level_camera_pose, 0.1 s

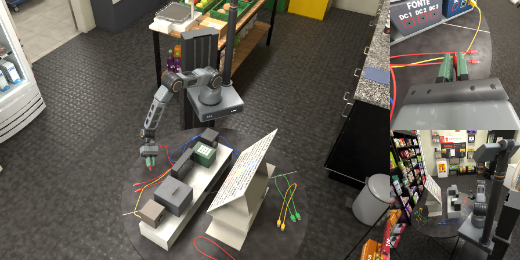R -236 1436 1126, 15 42 -90, -86 -39 -32, 12. Base. Camera 1535, 1 72 70, 100 -1 0
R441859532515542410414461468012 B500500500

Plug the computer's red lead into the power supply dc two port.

R443859528524542413421457457000
